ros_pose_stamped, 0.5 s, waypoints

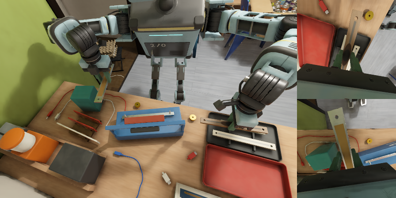R 455 -256 172, 0 0 -100, -5 100 0, 31. L 596 277 112, 4 -1 -100, -100 9 -4, 23. Camera 841 56 624, -54 -17 -82, -14 98 -11
right_pose: {position: {x: 0.4553, y: -0.2559, z: 0.1724}, orientation: {x: 0.026, y: -1.000, z: 0.002, w: 0.001}}
right_gripper: {position: 0.0309}
left_pose: {position: {x: 0.5958, y: 0.2766, z: 0.1122}, orientation: {x: -0.674, y: 0.738, z: -0.015, w: 0.013}}
left_gripper: {position: 0.0229}

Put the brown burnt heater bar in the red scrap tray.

right_pose: {position: {x: 0.4554, y: -0.2558, z: 0.1727}, orientation: {x: 0.026, y: -1.000, z: 0.002, w: 0.001}}
right_gripper: {position: 0.0199}
left_pose: {position: {x: 0.6979, y: 0.3203, z: 0.0743}, orientation: {x: -0.645, y: 0.761, z: -0.058, w: 0.047}}
left_gripper: {position: 0.0119}
